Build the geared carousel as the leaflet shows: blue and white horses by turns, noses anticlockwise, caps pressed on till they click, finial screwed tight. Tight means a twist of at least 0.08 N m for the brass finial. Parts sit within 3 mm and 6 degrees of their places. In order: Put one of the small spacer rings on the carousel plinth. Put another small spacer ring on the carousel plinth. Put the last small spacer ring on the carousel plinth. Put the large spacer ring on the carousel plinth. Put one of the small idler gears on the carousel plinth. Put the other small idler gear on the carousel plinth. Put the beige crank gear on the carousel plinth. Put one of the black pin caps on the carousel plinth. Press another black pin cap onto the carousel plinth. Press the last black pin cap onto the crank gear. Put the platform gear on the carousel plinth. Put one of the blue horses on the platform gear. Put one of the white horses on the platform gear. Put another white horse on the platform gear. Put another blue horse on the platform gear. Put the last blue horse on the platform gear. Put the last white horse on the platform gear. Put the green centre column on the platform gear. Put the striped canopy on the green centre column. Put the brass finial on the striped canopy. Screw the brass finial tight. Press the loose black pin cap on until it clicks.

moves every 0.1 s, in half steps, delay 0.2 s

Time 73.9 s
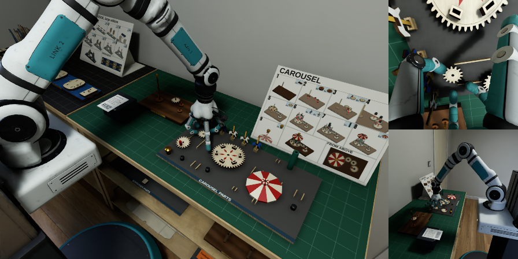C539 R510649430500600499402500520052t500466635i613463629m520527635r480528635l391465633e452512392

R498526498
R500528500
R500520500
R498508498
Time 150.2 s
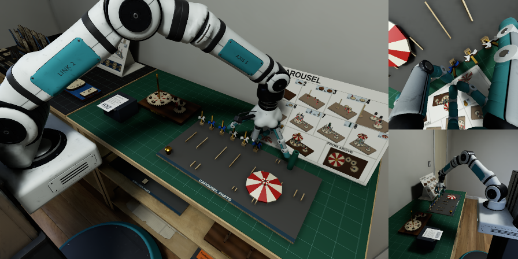C539 R561635406508599511562486577015t500484631i611464630m509513631r491512631l389464631e469524375

hold
hold
R496498501
R495498503
hold
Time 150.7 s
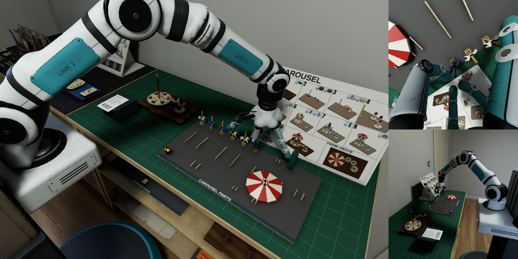C539 R561635406508599511562486577019t500482632i612464629m511515632r490514632l388463629e469524376

R498496500
hold
R498500500
R498518500500498498500
R500538500
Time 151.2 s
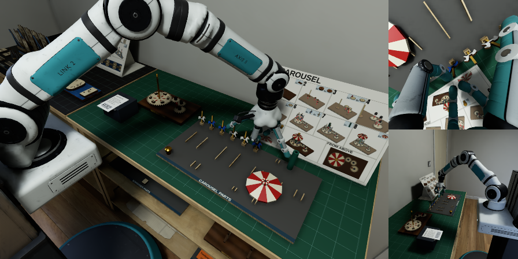C539 R560635406508599511562486577019t500482632i612464629m511515632r490514632l388463629e469524376

R500542500
R498532500
R498516500
hold
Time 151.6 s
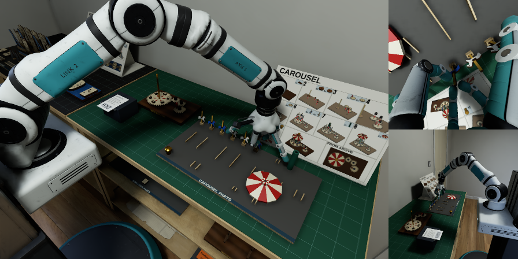C539 R561641407508599511562486577019t500482632i612464629m511515632r490514632l388463629e471527376

hold
Rt500501500m499499500r501499500
Rt500504500m497496500r503496500
hold
Rt500504500m497496500r503496500
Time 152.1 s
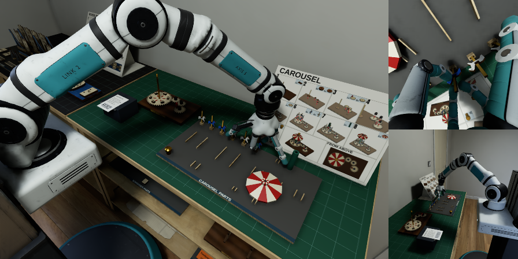C539 R561644407509599511562486577019t500482632i612464629m511515632r490514632l388463629e472528376

Rt500504500m497496500r503496500
Rt500504500m497496500r503496500
Rt500504501m497496500r503496500
Rt500505500m496496500r504496500
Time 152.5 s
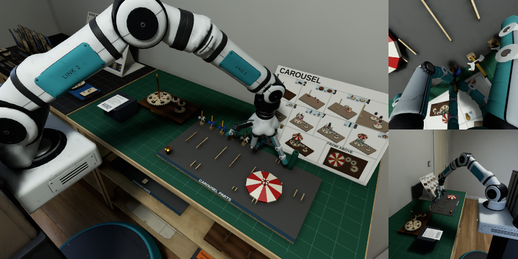C539 R561644407509599511562486577009t500487632i612464629m507510633r493510633l388463629e472528376

Rt500499500m495495501r503497501
Rt500502498i499500501m497498497r503498497l501500501
Rt500505495i497501503m496496494r505496494l505502504
R498492500t500509493i494502505m495494491r506494491l506502505
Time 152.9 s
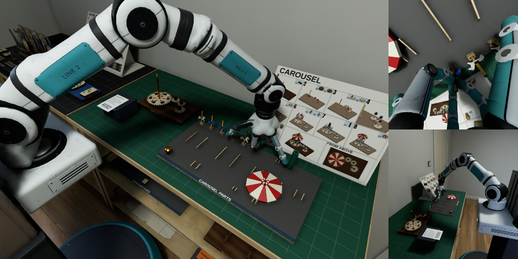C539 R561644407509599511562486577003t500490633i612464629m506507635r493507635l388463629e472528376

R498484500t500508494i494502505l506502505
R498478500i494502505m494493493r506493493l506502505
R498476500i494502505l506502505
R498472500i494502504l506502504
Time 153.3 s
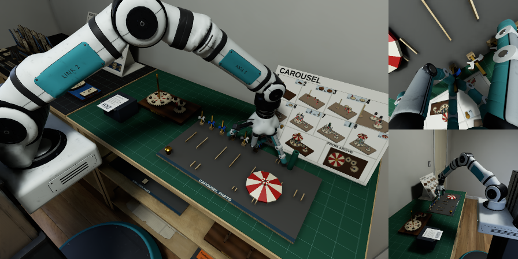C539 R561642407509599511562486577002t500491632i608465633m506507634r494507633l393465634e471527376

R498470500i494502504l506502504
R498478500i494502504l506502504
Ri493502504l507502504
Ri493502504l507502504
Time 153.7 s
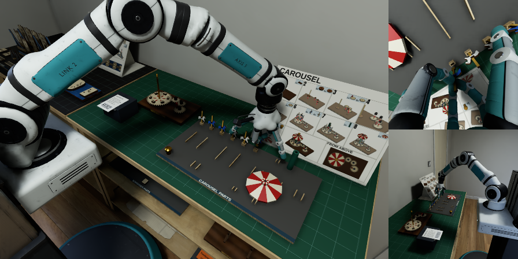C539 R561637407509599511562486577002t500491632i601467639m506507634r494507633l400467639e470525376

Ri493502504
R498496498i494502503l504502502
R496478499
R491458502
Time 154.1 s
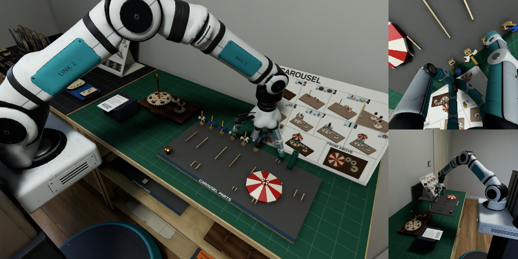C539 R561636407509599511562486577002t500491632i593470643m506507634r494507633l407470643e469524376

R474442515l502501501
R454436531
R432446548
R415466559
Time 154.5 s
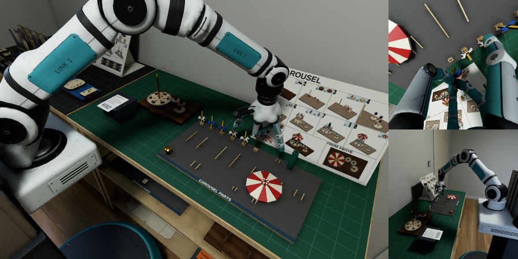C539 R559629408509599511562486577002t500491632i589471645m506507634r494507633l410471645e466520376

R406482563
R406492565
R406498565
R406498563
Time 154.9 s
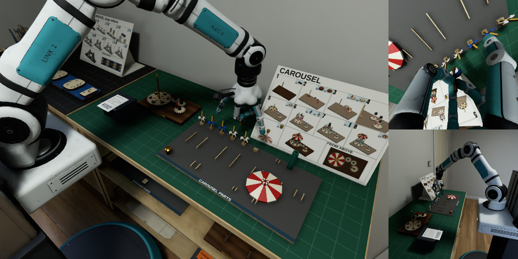C539 R542621420509599511562485577002t500491632i589471645m506507634r494507633l411471645e454509379

R406498563500496502500
R406498563500492502500
R408498564500480502500
R408496564500466502500
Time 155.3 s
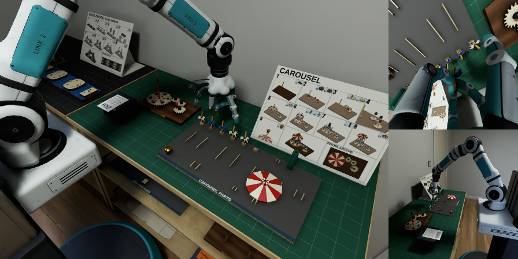C539 R522621434509599511561486578002t500491632i589471645m506507634r494507633l411471645e443503383

R408498564500454502500
R408498564497448503500
R408498564497444503500
R408500564497440503500
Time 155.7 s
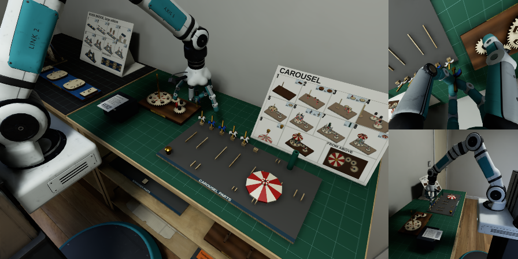C539 R502621449506599512541487590002t500491632i589471645m506507634r494507633l411471645e435499387

R410502566498440502500
R411508568498440502500
R417520568498444502500
R428532568498450502500
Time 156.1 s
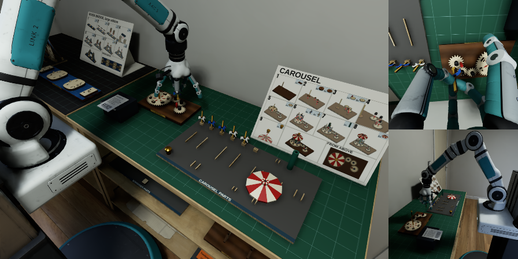C539 R482621463500600510499490600002t500491632i589471645m506507634r494507633l411471645e429499393

R445540562498462502500
R462544551500472500500
R481538531500484500500
R491526512
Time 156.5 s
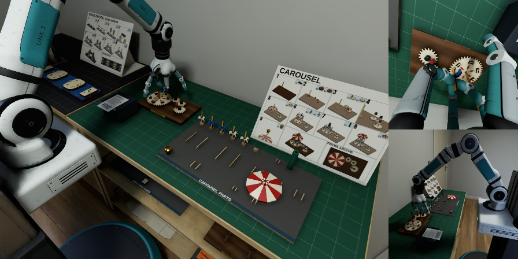C539 R466628478496600506463493593002t500491632i589471645m506507634r494507633l411471645e427505403

R498512502502498500500
hold
hold
Rt500507495r506492492
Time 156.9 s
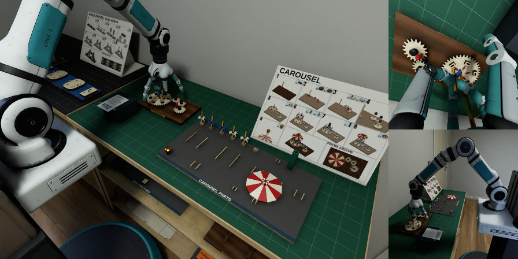C539 R463634483496600505456493590002t500491632i589471645m506507634r494507633l411471645e427509409

hold
hold
R503498497
R503498495
